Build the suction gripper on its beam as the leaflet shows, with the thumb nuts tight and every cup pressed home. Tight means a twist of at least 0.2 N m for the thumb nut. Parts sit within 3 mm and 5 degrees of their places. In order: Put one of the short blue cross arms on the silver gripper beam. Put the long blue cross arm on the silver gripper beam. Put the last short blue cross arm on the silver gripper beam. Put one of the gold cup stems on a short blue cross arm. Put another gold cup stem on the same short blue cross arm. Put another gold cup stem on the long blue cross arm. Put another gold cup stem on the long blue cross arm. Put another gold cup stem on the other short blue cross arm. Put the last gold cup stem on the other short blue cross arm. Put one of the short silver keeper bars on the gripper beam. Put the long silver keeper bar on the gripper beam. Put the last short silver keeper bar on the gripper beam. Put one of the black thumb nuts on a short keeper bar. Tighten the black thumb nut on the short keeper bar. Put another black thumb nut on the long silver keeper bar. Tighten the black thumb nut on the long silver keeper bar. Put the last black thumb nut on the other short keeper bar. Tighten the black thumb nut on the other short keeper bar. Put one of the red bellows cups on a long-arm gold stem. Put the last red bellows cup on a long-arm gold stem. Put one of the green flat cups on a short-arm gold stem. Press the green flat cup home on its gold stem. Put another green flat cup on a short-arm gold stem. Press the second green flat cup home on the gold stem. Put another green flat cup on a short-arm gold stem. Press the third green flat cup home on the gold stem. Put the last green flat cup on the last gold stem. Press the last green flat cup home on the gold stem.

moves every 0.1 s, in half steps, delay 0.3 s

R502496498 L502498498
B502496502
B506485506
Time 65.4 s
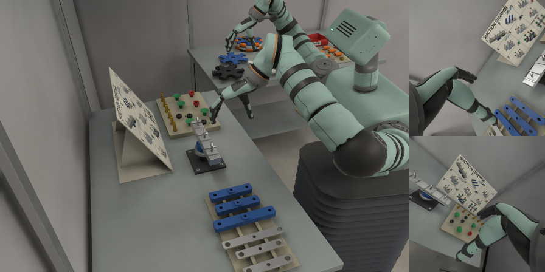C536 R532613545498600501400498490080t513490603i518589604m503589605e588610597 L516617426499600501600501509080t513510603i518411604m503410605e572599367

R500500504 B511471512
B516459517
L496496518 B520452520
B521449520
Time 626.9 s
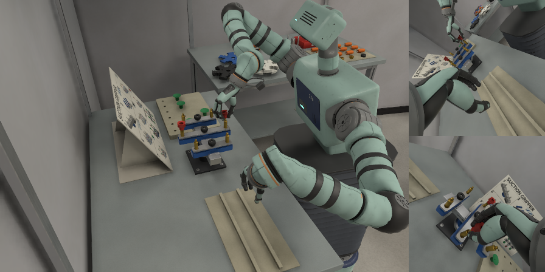C536 R514654489498600498408498461012t512528604i518551605m503554605e527588569 L528659399500600501531501405036t513485604i518436605m503437605e600644370

R502498500506500506500
R504498500508500506500
R506498500510500508500
R506498500510500510500
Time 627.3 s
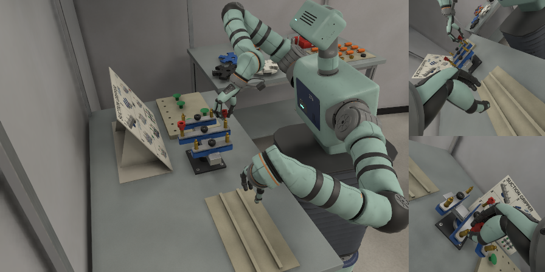C536 R514653490497600501408497461012t512528604i518551605m503554605e527588568 L528659399500600501531501405036t513485604i518436605m503437605e600644370

R506498498512500512500
R506496498512500510500
R506498500510500508500
R504498502508500508500
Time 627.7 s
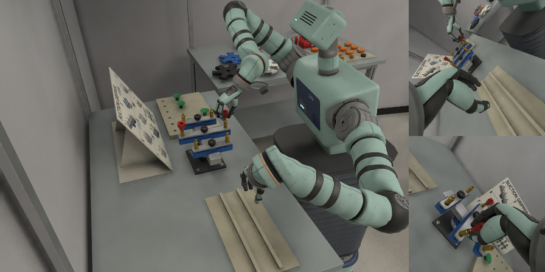C536 R514653489489599510408494461012t512528604i518551605m503554605e529584561 L528659399500600501531501405036t513485604i518436605m503437605e600644370

R502498502506500506500
R502498500504500504500
hold
R504496502502500502500
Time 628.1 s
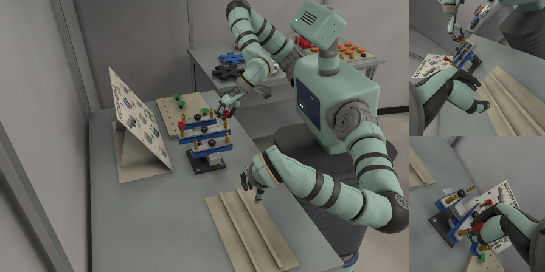C536 R515653489484597516409492460011t512528604i518551605m503554605e531582557 L528659399500600501531501405036t513485604i518436605m503437605e600644370

hold
R502498502
hold
hold
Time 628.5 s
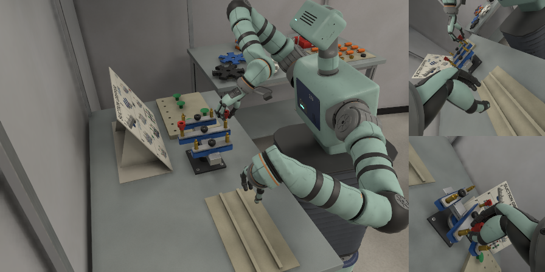C536 R515653489483597518409491460011t512528604i518551605m503554605e532582556 L528659399500600501531501405036t513485604i518436605m503437605e600644370

hold
R502498502
R504500502
R502502502i500499500
R502502502
R502502502
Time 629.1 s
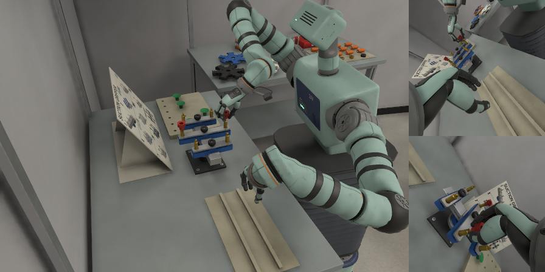C536 R515654489483597518409491460011t512528604i518551605m503554605e532582555 L528659399500600501531501405036t513485604i518436605m503437605e600644370

R502502502t500502500
hold
R502500504i500499499
Ri500498499m500499500
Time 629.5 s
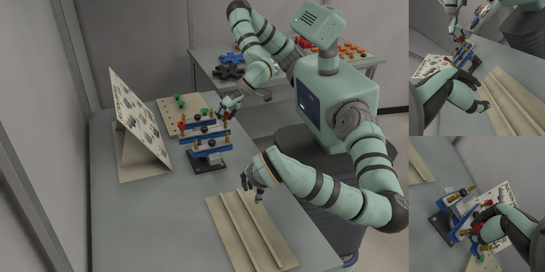C536 R515655488483597518409491460011t512528604i518550605m503554605e531582555 L528659399500600501531501405036t513485604i518436605m503437605e600644370

hold
Rt500501500i500499500
hold
Rt500499500i499500500
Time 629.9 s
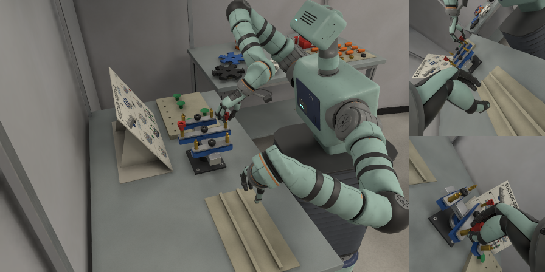C536 R515655489483597518409491460011t512529604i518550605m503555605e531582555 L528659399500600501531501405036t513485604i518436605m503437605e600644370

Rm500500501
hold
hold
Rt500499500i500501500m500501499
Rt500494501i501507501m500505500
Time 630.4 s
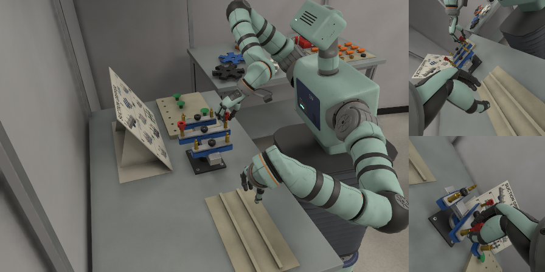C536 R515655488483597518409491460012t512528604i517551605m503555606e531582555 L528659399500600501531501405036t513485604i518436605m503437605e600644370

Rt500488501i500512501m500509500
Rt500487500i500513500m500510500
hold
hold
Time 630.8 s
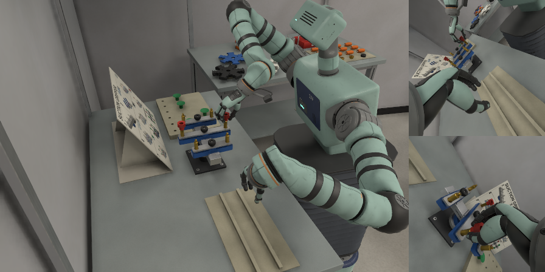C536 R515655489483597518409491460023t512522605i518557606m503559606e531582555 L528659399500600501531501405036t513485604i518436605m503437605e600644370

Rm500501500
hold
hold
hold
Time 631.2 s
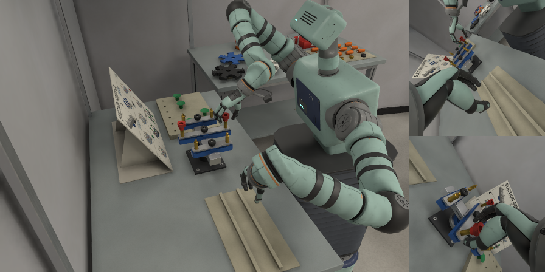C536 R515655489483597518409491460040t512513604i518566605m503566605e531582555 L528659399500600501531501405036t513485604i518436605m503437605e600644370

hold
R500496502498500498500
R500494504496500496500
R500494504494500496500
R500492504492500494500
R498490506492500492500
R498490506490500492500
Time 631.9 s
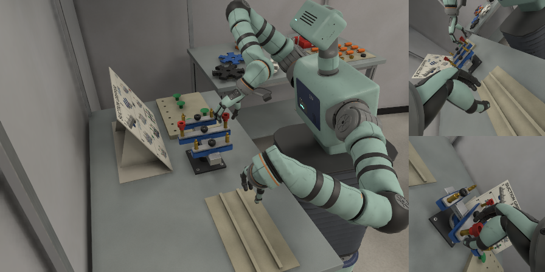C536 R515655489485597516409492460040t512513604i518566605m503566605e531583556 L528659399500600501531501405036t513485604i518436605m503437605e600644370

R498490506488500492500
R500490506488500490500
R498490506490500492500
R500490504492500494500
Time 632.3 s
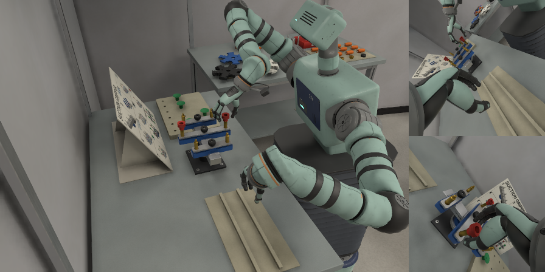C536 R514653489491599508408495461040t512513604i518566605m503566605e529585563 L528659399500600502531501405036t513485604i518436605m503437605e600644370

R502492504494500494500
hold
R502496502498500498500
R502498502
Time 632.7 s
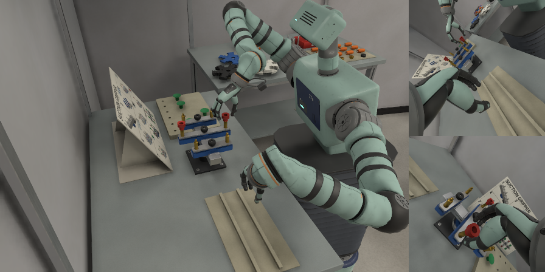C536 R514652489496600502408497461040t512513604i518566605m503566605e528586567 L528659399500600501531501405036t513485604i518436605m503437605e600644370

hold
hold
hold
hold
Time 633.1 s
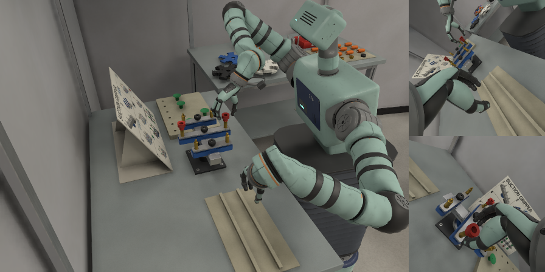C536 R514652489498600501408498461040t512513604i518566605m503566605e528587568 L528659399500600501531501405036t513485604i518436605m503437605e600644370

R502494502t500505500i500495500m500494500
R500492502i500489500m500489500
R500492504t500505500i500493500m500495500
R502492504t500504500i500495500m500495500
Rt500504500i500498500m500497500
Rt500504500i500498500
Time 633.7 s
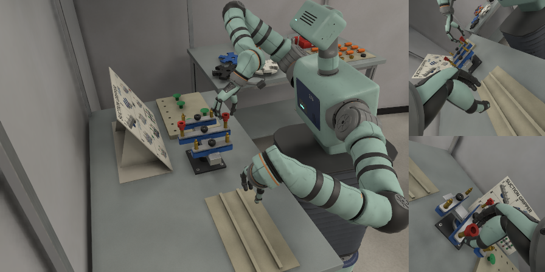C536 R514651489497600501408498461027t512518604i518558605m503558605e528587568 L528659399500600501531501405036t513485604i518436605m503437605e600644370

R502498502t500501500m500499500
Rt501510498i500493498m500497499
Rt502519494i500487496m500494497
R502500502t502521493i500486495m501493497
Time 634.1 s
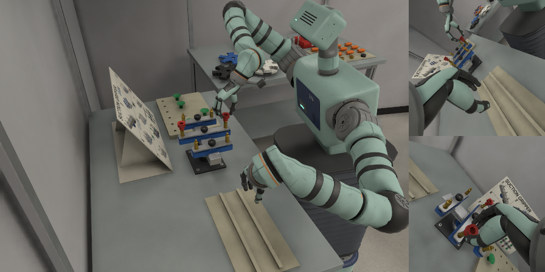C536 R514651489497600501408498461024t512520605i518557606m503556606e528586568 L528659399500600501531501405036t513485604i518436605m503437605e600644370

R502502502t502519494i499486496m501492497
R502502502t501517495i499487496m501493498
R502502502t501516496m500493498
R502504502t501514496i499489497m500494498
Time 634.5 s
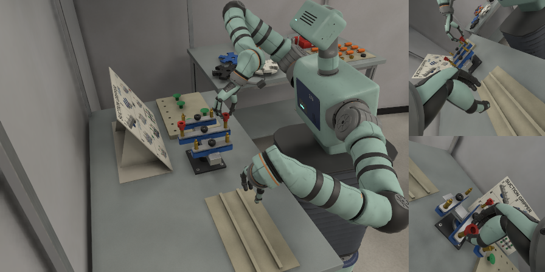C536 R514652489497600501408498461020t513522604i519555605m503555605e528586568 L528659399500600501531501405036t513485604i518436605m503437605e600644370

Rt501512497i499491497
Rt501511498i499492498m500495499
Rt501510498m500496499
hold
Rt502510498i500493498
Rt502509498
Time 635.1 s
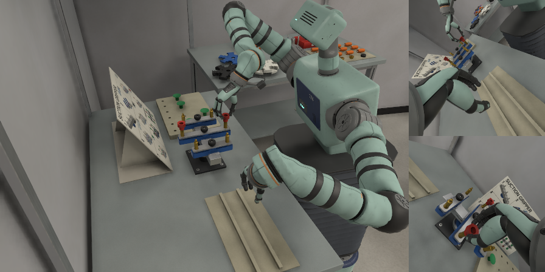C536 R514652489497600501408498461021t513521604i518555605m503555605e528587568 L528659399500600501531501405036t513485604i518436605m503437605e600644370

hold
R502504504t501508498
R502506504t501509498i499493498
Rt501511498i499492498
R502506502t502513497i499491498m501495499
Rt502514496i499490497m501495498
hold
Rt502513497i499491498
hold
Rt502514497
R502504504t501512497m500496499
R502502504t501510498i500493498m500497499
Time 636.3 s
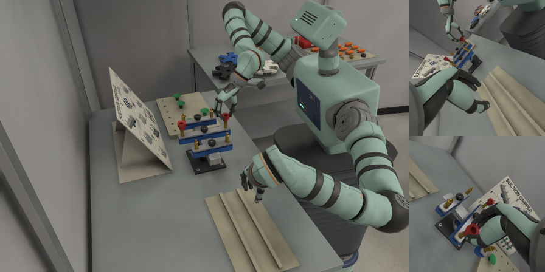C536 R514652489497600501408498461021t513521604i518555605m504555605e528587568 L528659399500600501531501405036t513485604i518436605m503437605e600644370

R502500504t501509498i500494498
R504498504t501508499m500497500
R504496504t501507499i499495499
R502496502t501506499
R502496502m500497499
R504494504
Rt501506499
